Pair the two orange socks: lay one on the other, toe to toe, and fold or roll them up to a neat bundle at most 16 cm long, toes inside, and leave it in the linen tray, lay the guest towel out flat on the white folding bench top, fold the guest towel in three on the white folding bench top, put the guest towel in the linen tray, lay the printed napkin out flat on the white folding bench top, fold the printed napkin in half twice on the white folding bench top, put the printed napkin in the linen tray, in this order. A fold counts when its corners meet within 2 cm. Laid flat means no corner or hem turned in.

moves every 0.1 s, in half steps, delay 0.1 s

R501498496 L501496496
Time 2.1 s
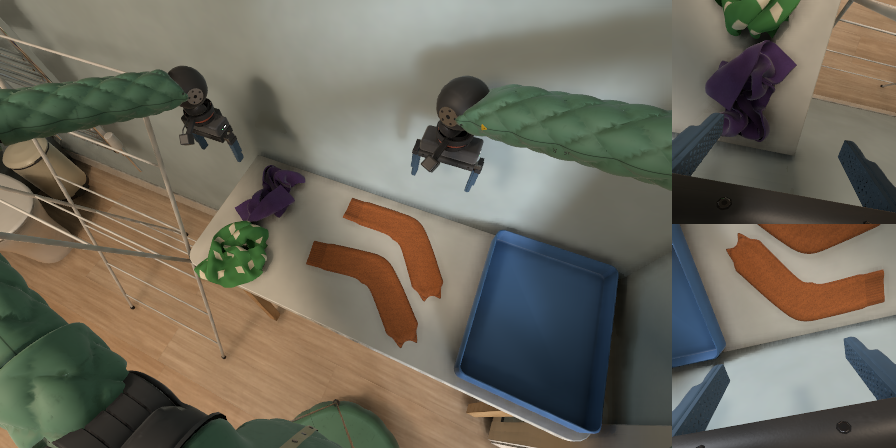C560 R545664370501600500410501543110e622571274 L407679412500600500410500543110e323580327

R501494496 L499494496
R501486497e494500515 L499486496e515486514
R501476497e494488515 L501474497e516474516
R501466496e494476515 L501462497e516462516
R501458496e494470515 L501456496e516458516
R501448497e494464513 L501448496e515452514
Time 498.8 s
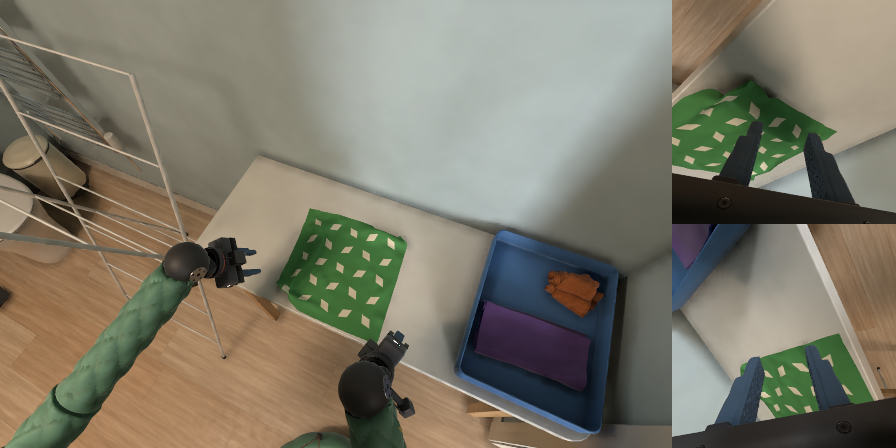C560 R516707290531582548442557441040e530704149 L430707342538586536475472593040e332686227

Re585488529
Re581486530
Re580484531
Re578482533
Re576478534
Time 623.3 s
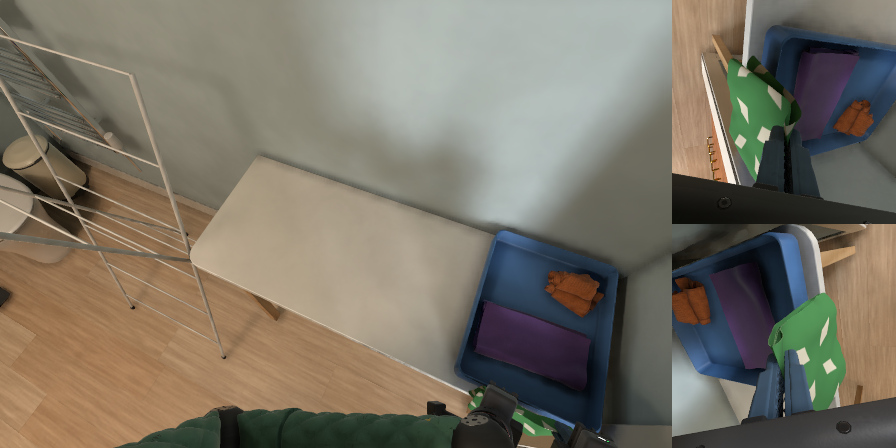C560 R588694250517587547463550422004e557687109 L563694263543584532538451578003e426702245

R514504531496500501500 L514500531498500501500
R514502529 L514500529498500501500
R512502530498500501500e516510541 L512500530498500501500
R512504530498500501500 L512504530498500501500
R512506532498500501500 L510506530498500501500
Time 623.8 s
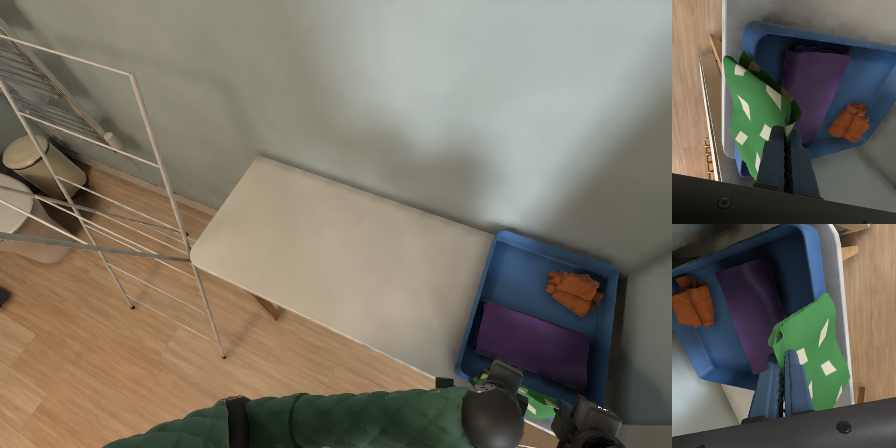C560 R592696259517588545462548421004e562689119 L567696271542586531538453579003e430700249

R512508530498500501500 L510506530498500501500
R510508530496500501500 L510508530496500501500
R509508529e511508541 L509506529
R509508529498500501500 L509506529498500501500
R511508526498500501500 L511506528498500501500
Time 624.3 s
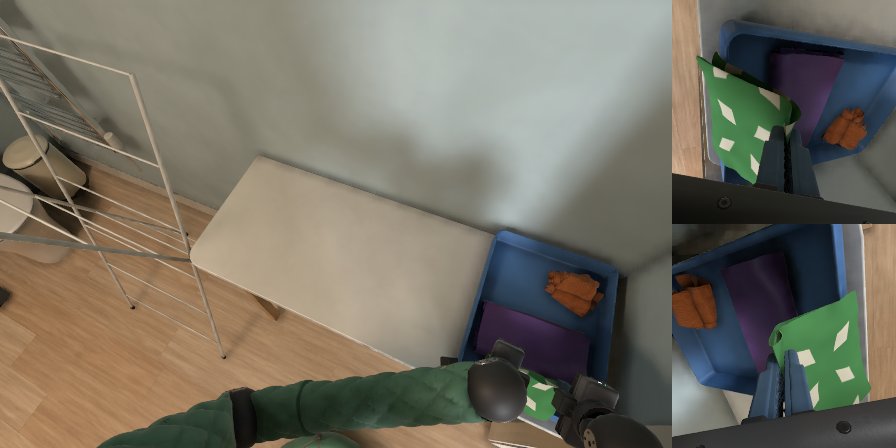C560 R596699267516589543462545419004e565691129 L571698280541587529539455581003e433698253

R511508526496500501500 L511508528496500501500
R511508526494500502500 L513510525492500502500
R511510526493500504500 L510512524492500502500
R510512524493500504500e513504546 L508512525493500504500
R507514523493500504500 L506514523493500504500
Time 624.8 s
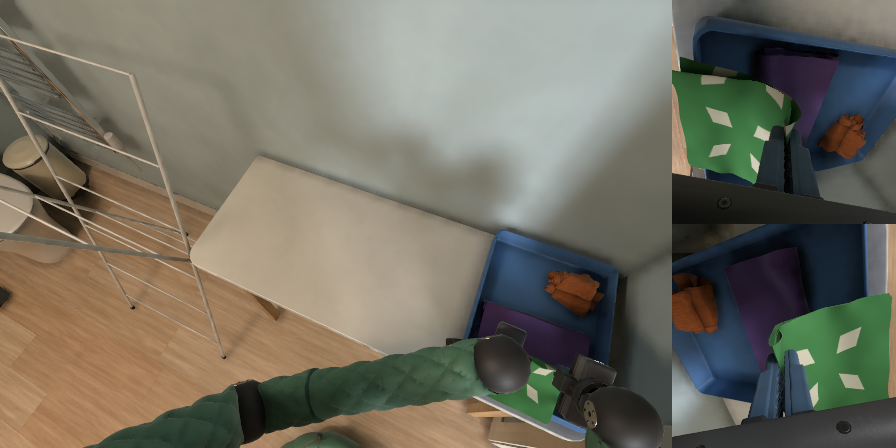C560 R599702275513591539461541418004e569692138 L575702287539589524540460583003e437696256

R507516523492500502500 L507514523492500502500
R509516522492500502500 L507516523492500502500e522492503
R512516523492500502500 L507516523492500502500
R510518524492500502500 L509520522493500504500
R507518521492500502500 L509520520495500504500
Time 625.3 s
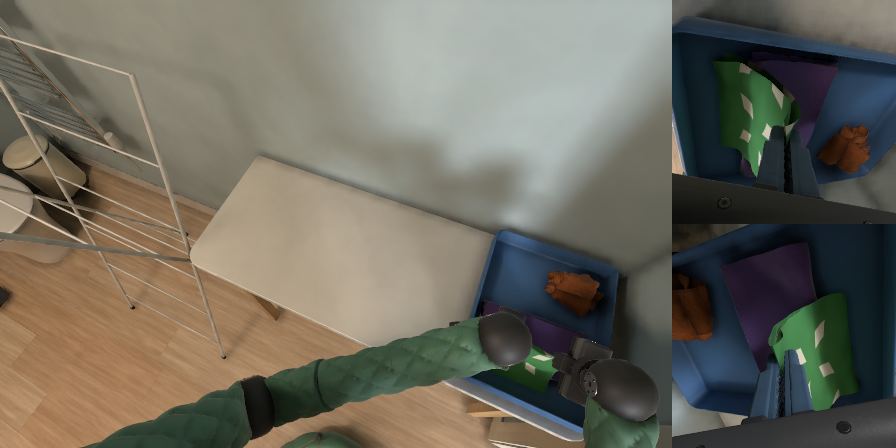C560 R603708281510594532460533415004e572692147 L577707293536592518541467585003e441695258

R502510512 L506512513496500501500
hold
hold
R497496497
hold
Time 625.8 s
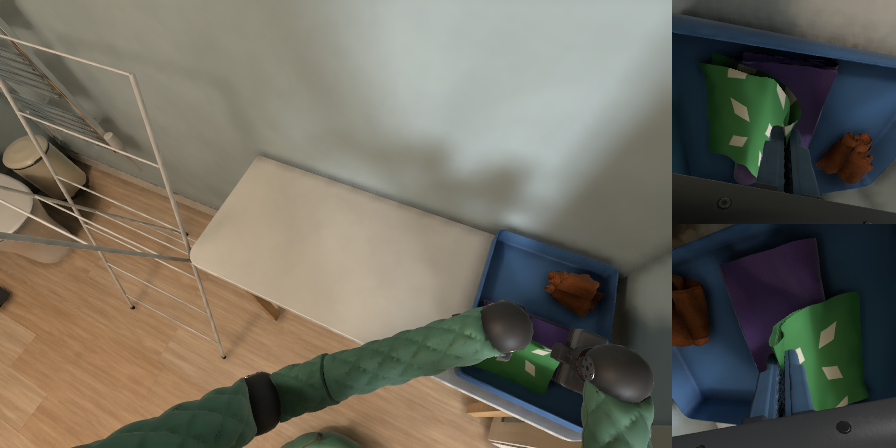C560 R603710284510595530459531414004e572692149 L579710296535592516541470586003e442694258

hold
hold
R496498501
hold
hold
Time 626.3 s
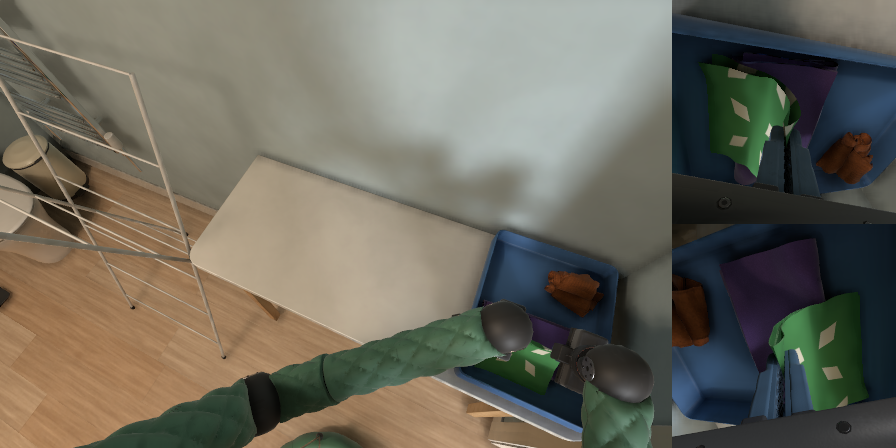C560 R603710284510595529459531414004e572692150 L579710296535592516541470586003e442694258

hold
R497496499
R498498501498500501500 L498498501
R501504510497500503500 L503504510496500501500
R506510519493500504500e505502541 L506510519493500504500
R509512522490500503500 L509512522491500505500
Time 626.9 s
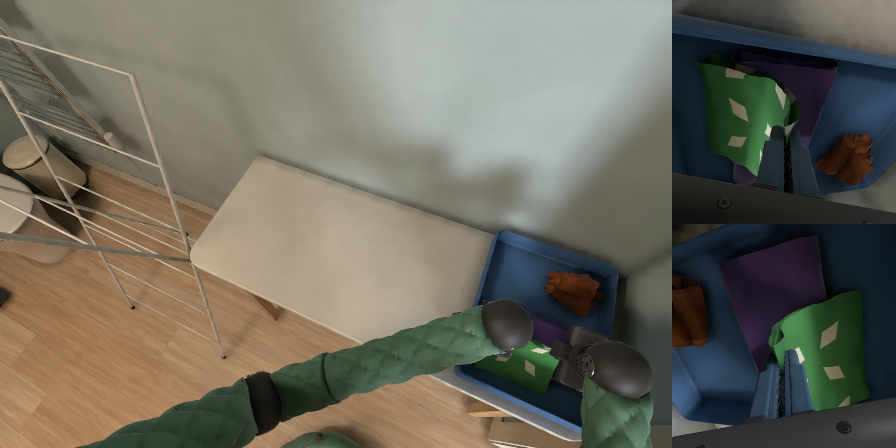C560 R604712286508596527459528413004e573692153 L580711298534593514542472587003e444693260

R509508522490500503500 L509512522490500503500
R510508518491500505500 L509510520490500503500
R508508518491500505500 L509510520491500505500
R506510519492500502500 L506508517491500505500
R508510518492500502500 L506508517490500503500
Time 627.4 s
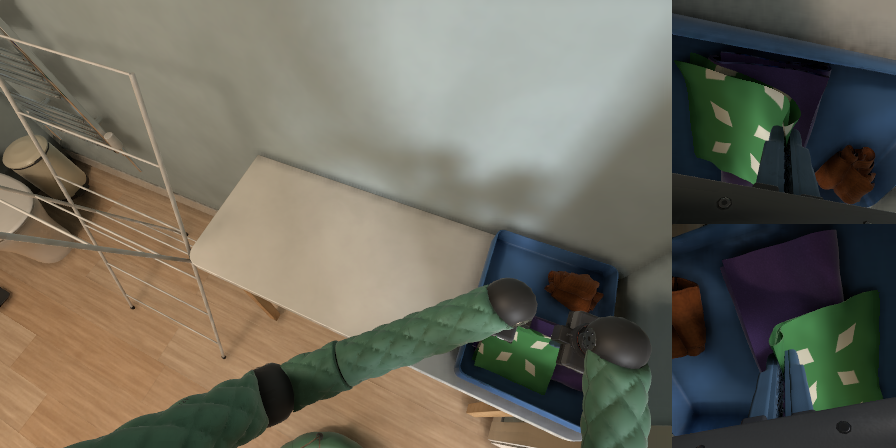C560 R607715292504598519458519411004e576691163 L583715304530595505543482589003e449690263

R508510518491500505500 L506508517492500502500
R506508519491500505500 L506508517493500504500
R506508517492500502500 L506510517493500504500
R506506517492500502500 L508508516492500502500
R505506515492500502500 L506506517492500502500
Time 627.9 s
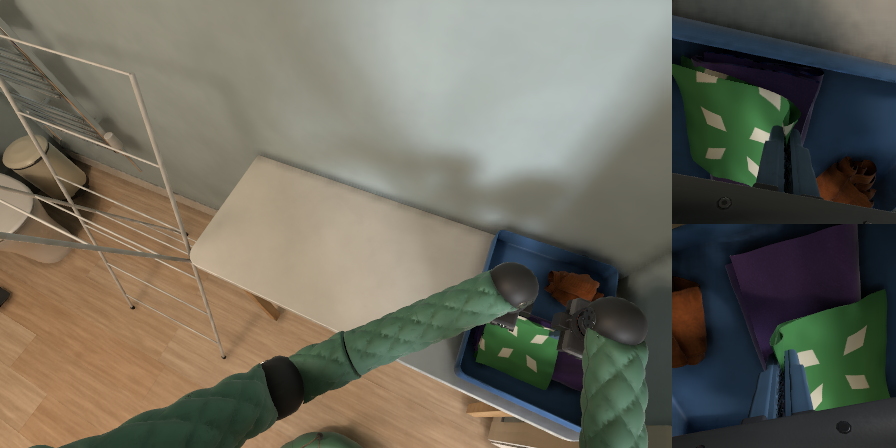C560 R610719297501599511457511410004e578690171 L585718309526596498543490590003e454687265

R507506515492500502500 L504506518492498502500
R505508515493500504500 L505506515492498502500
R506506517493500504500 L504506513493500504500
R505506515492500502500e502494544 L505506515493500504500
R506504513492500502500 L504504513492500502500
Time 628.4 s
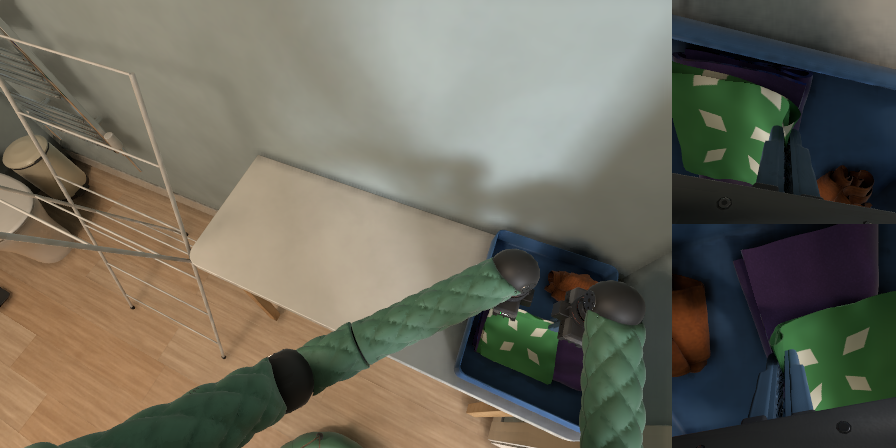C560 R612721301497600505457503410004e579688179 L587721313523597492543497590003e459683268

L500502506
hold
hold
L497494499
R497498499
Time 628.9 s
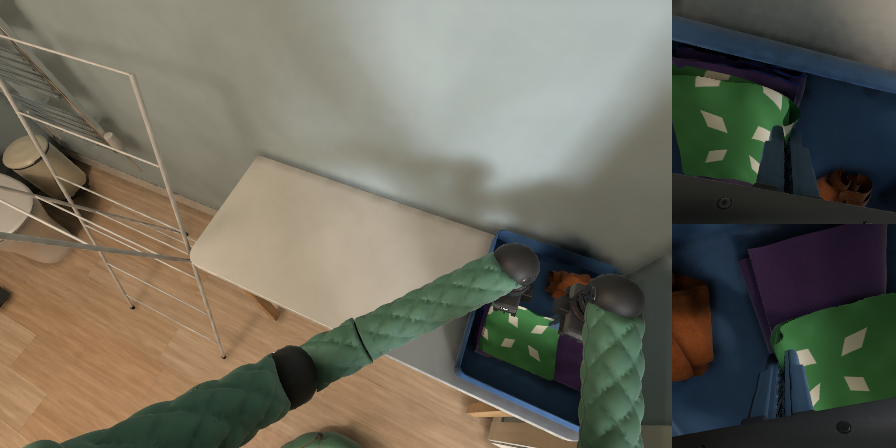C560 R612722302497600503457501410004e579688181 L588722314523597490543499590003e460683269

hold
hold
L498496501
hold
hold
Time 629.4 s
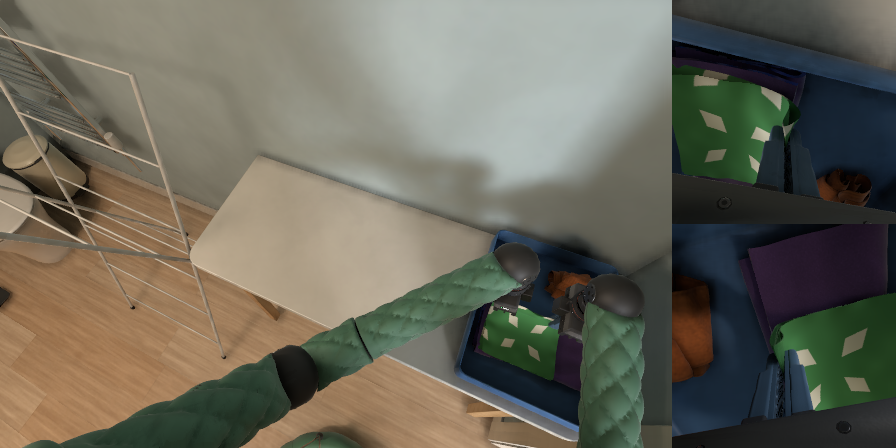C560 R612722302496600503457501410004e579688181 L588722314523597490543499590003e460682269

hold
R499502504498500501500 L497502505498500501500
R501508508496500501500 L501506508497500503500
R501508510494500502500 L503506510495500504500
R502502508496500501515 L502504508494500502515
R502498508498500501505 L501500508498500501506
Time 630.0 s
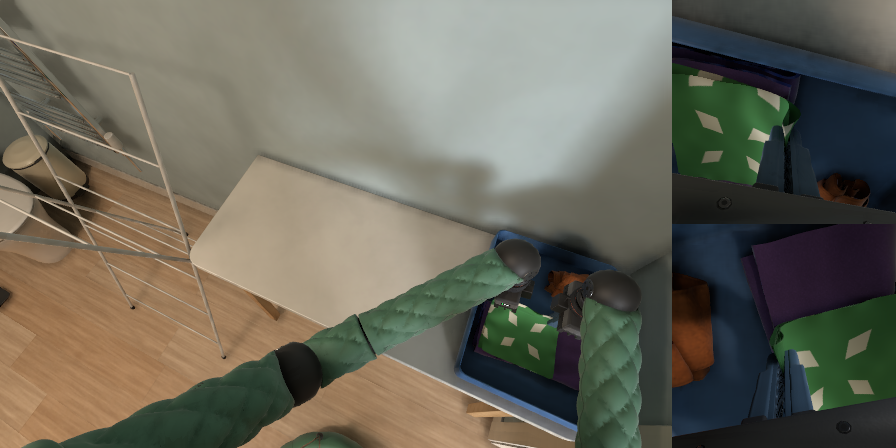C560 R613724304495600500457498410004e580687185 L589723316521597487543503590003e463680271

R502496506498500501512 L501496508500500500513
R501494508 L502494508
R501492510500500500517 L502494508500500500512
R502490512502500499500 L501492510
R504490511502500499508 L502490512501500497509
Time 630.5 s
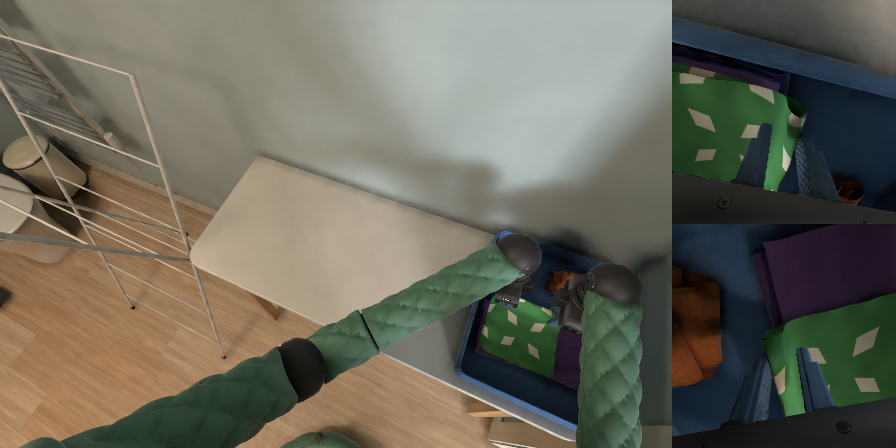C560 R614723307495600499457497410025e581686188 L590723319520597487543504590024e464679272

R504490511502500499500 L502488512
R504490511502500499509 L502488512502500499509
R503490510 L503490510
R502490506501500497500 L501492504502500499500
L498494501
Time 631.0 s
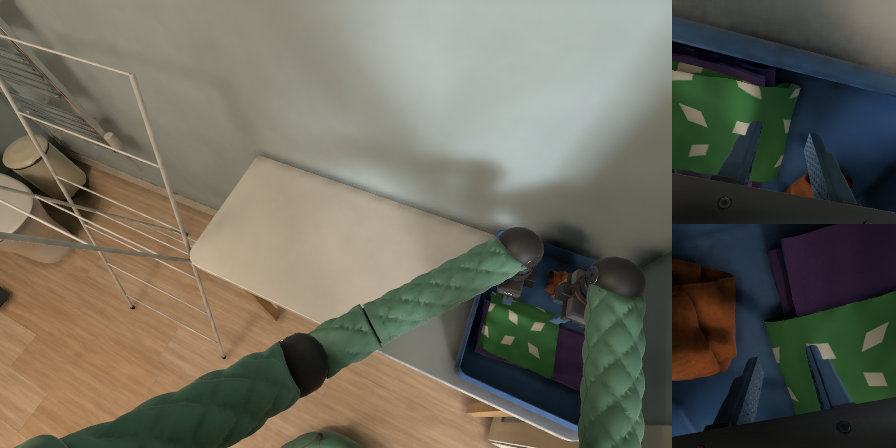C560 R616722310495600501457499410042e581685190 L591721322521597488543502590042e465677274

R497494499502500499500 L496494499502500499500
R498490501506500498500 L497488499505500496500
R499482503509500495500 L499480498509500495500
R498468501511500494500 L498468501511500494500
R497456499511500494500 L497456499511500494500
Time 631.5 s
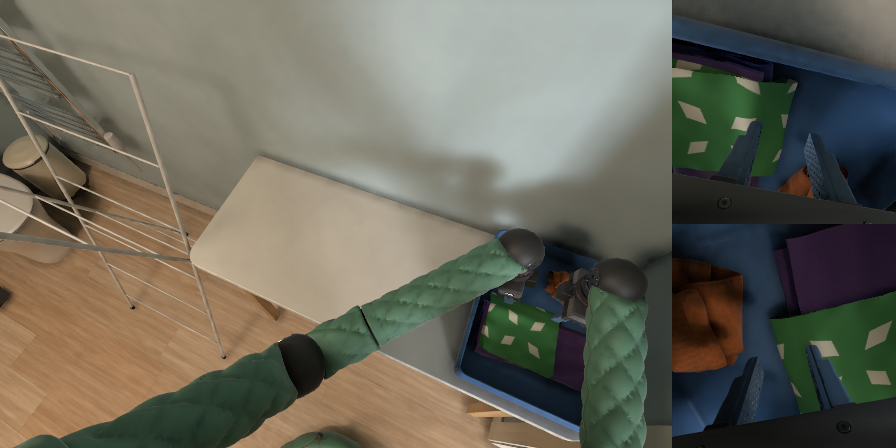C560 R616718310498600506457505410042e582685188 L591718322524597493543496590042e463678274

R499444496513500494500 L496446499513500494500
R499442496511500494500e501498497 L497442497511500494500
R499460496508500498500 L497460497
L497482499502500499500
hold
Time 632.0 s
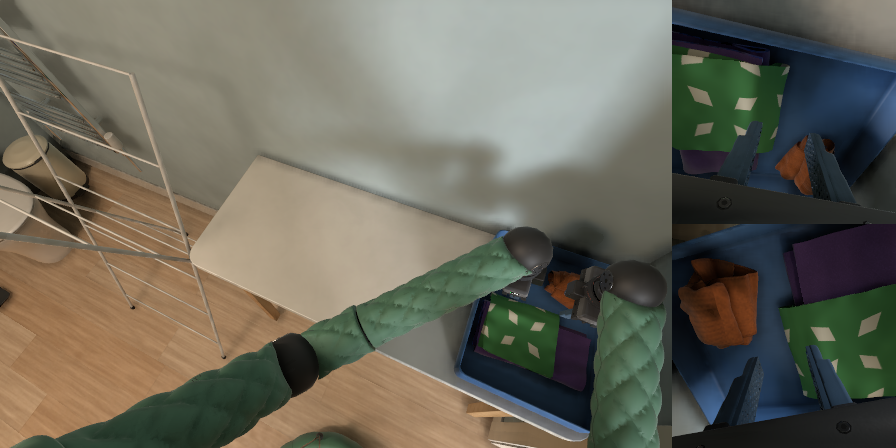C560 R616708309502599514458513410042e582686185 L591708322527596500542488590042e461679274

hold
hold
hold
R495494497 L496496495
R495492497 L496496495
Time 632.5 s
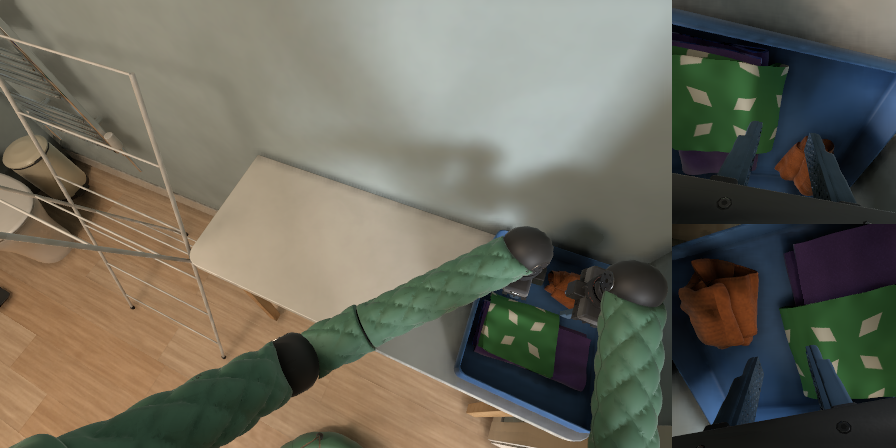C560 R616708310501599514458513410042e582686185 L591708322527596500542488590042e461679274

hold
R497496499
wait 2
R482480477503500497507 L468476485506500498507
R467464452509500495514 L436458472509500495514
R457456438511500494500 L420452467511500494500e436538485
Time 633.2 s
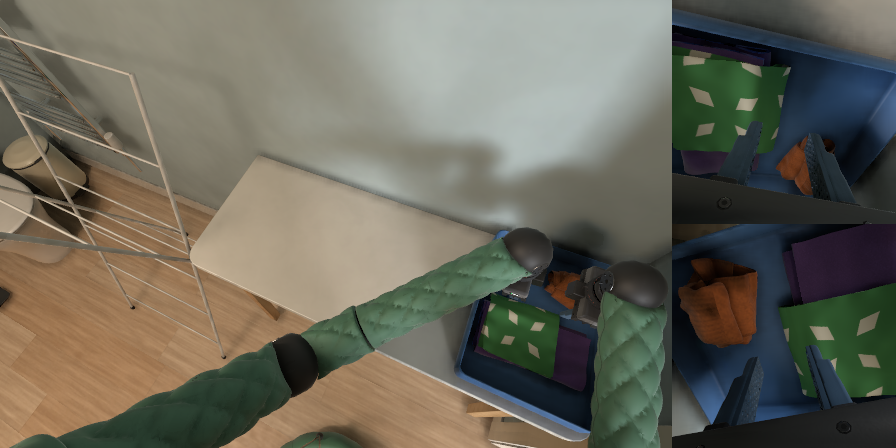C560 R614706307503599516458515411056e581687178 L587705320528596503542485589056e454683273

R454458443511500494507 L423458471511500494507
R454464450511500494500 L424462474511500494500
R455470454511500494507e476514453 L423466477511500496507
R455476460510500497500 L424476479511500496500
R455482466510500497504 L424484481509500495504
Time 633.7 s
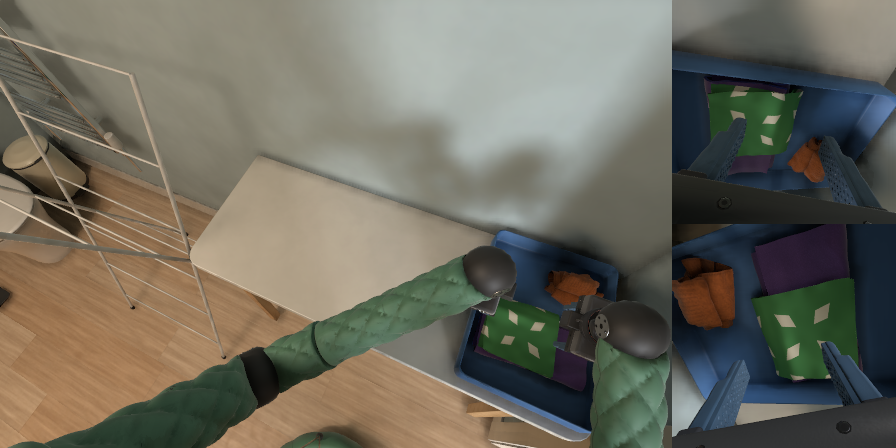C560 R603697293508596526459527413070e576691163 L567695312533594513541474587070e436691269

R453486465509500495500 L419488484510500497500
R448490464509500495505 L417490485508500499505
R446490465509500495500e470512461 L416492488509498501500e436514490
R443490468508500498504 L417494489509498501504
R441492469508500498500 L415494490509498501500
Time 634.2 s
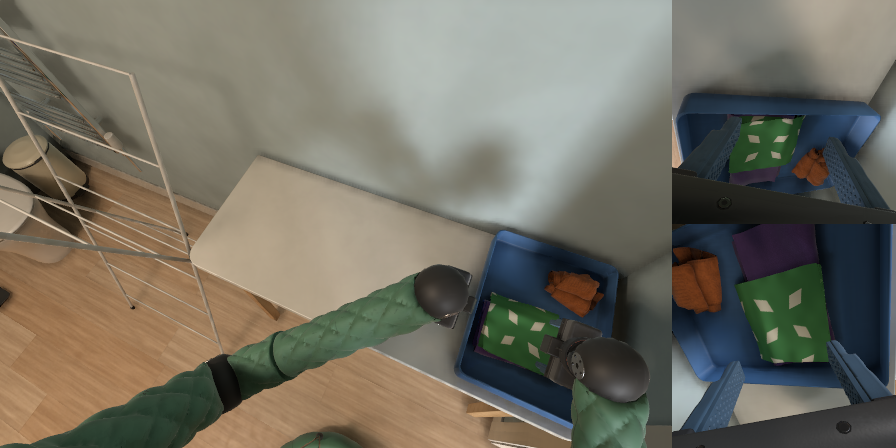C560 R590694284512593534460536416083e569694150 L546692309534592521540466585083e416696266

R439496469507500496505 L411494493509498501505
R439496474509500495500e464510468 L410498494507498502500
R433494476510500497504 L406498495508498499504
R432494478508500498500 L406498497508498499500
R432494478507500496505 L406498501509498501505e414496488
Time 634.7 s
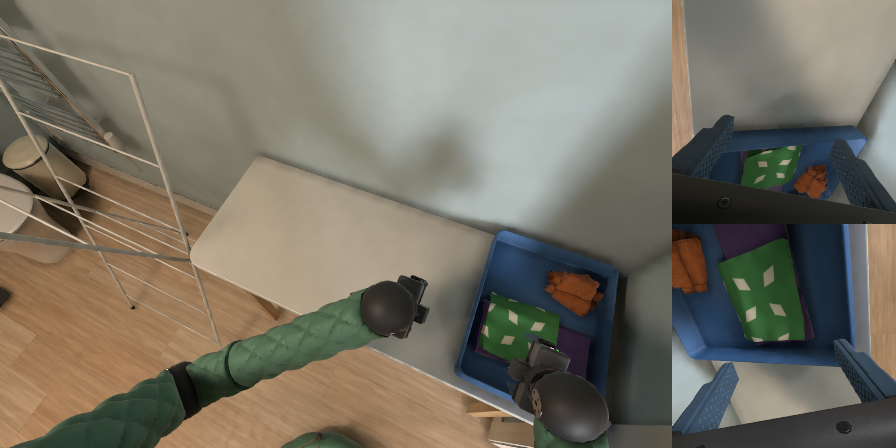C560 R574693276515590541461543419092e559696140 L522692307534590529539459583092e392698263

R429496483507500496500 L404498502509498501500
R426496486509500495504e456510483 L403498500509498501504
R423494489509500495500 L402496503509498501500
R421492490508500498505 L401496505507498502504
R420492495508500498500e452510495 L401496505507498502500
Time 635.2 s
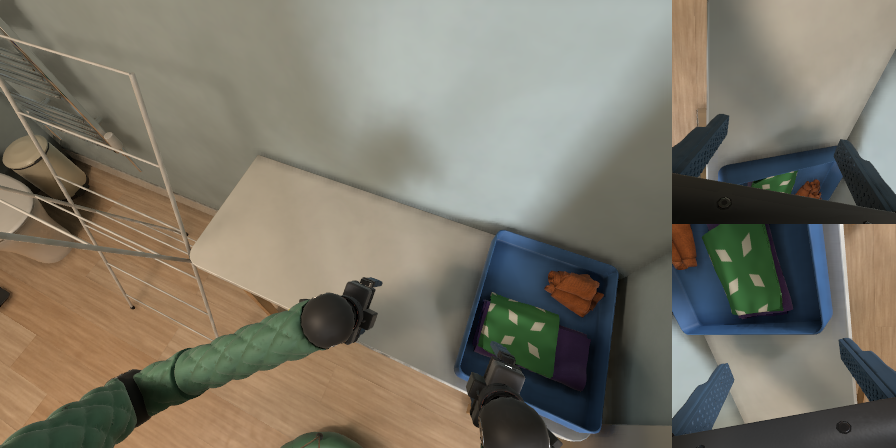C560 R555692273518586548463551422106e548698133 L497692307532587536538453580105e365694260

R419494497507500496504 L399494508508498499505e396468479
R415494498509500495500 L399492512508498499500
R420496499508498498500 L406492516509498501500
R449496500506500498500 L440494511
R484498501502500499500
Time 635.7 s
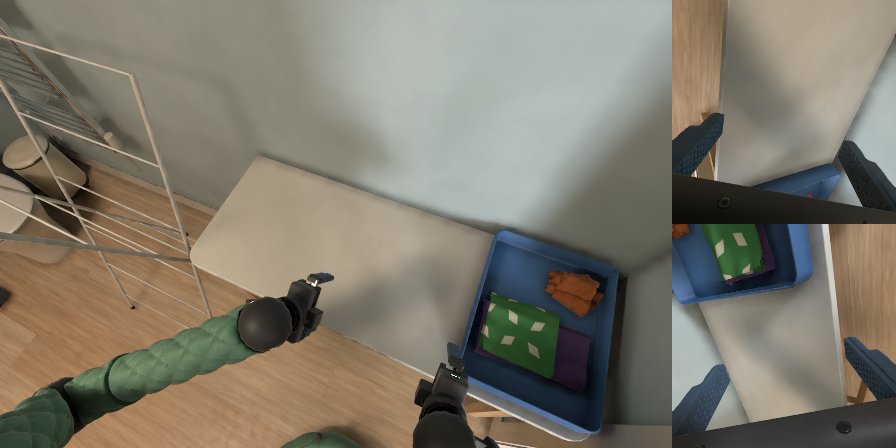C560 R533691272521582553465557426110e536701131 L471690311532585543537447577110e340684256

R502500499
hold
hold
hold
R499498496
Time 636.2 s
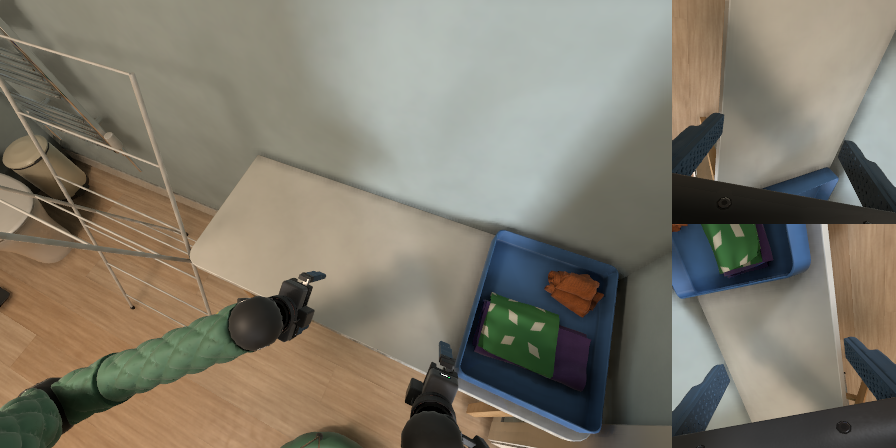C560 R533691273521582554465557426110e536701132 L471690311531585543537447577110e339684256

R501500496 L499498496
hold
hold
hold
hold
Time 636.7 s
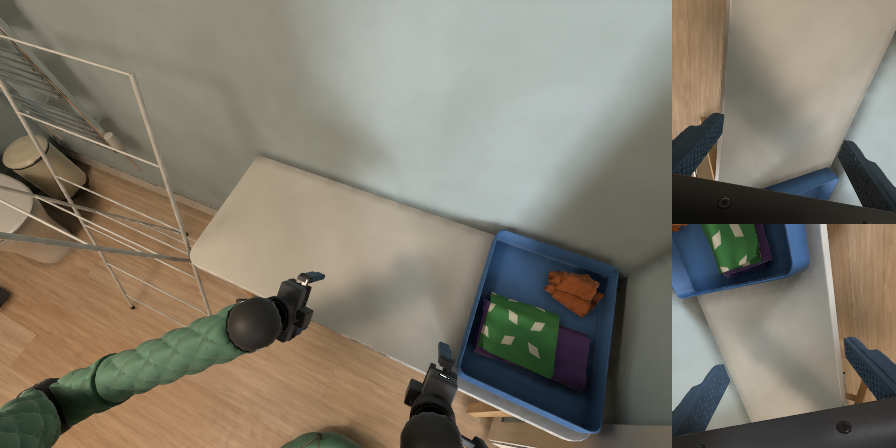C560 R533691273521582554465557426110e536701131 L471690311531585543537447577110e339684256

L501498497
hold
hold
hold
hold
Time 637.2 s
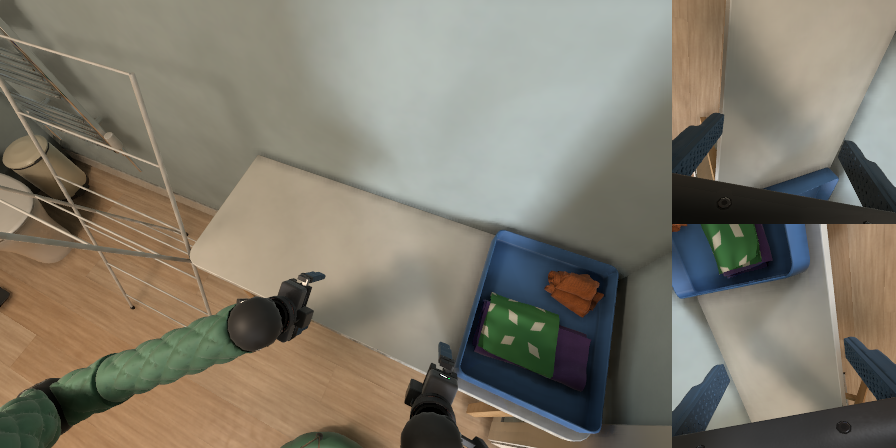C560 R533691273521582554465557426110e536701131 L471691311531585543537447577110e339684256

hold
hold
hold
hold
hold
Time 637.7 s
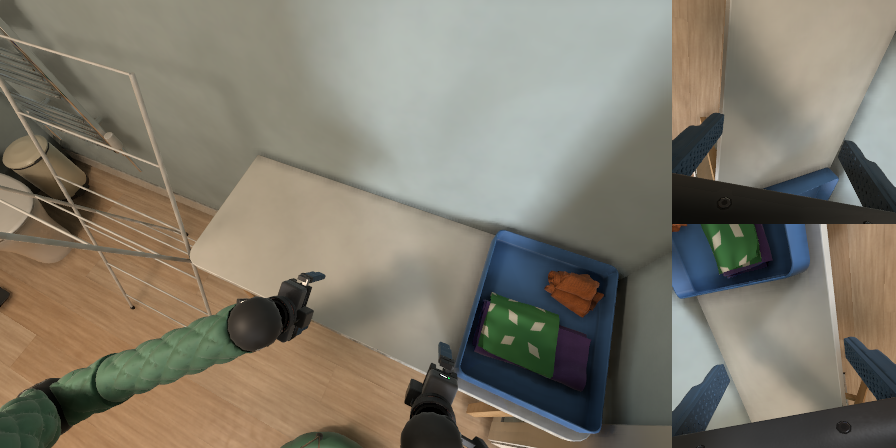C560 R533691273521582554465557426110e536701131 L471691311531585543537447577110e339684256

done
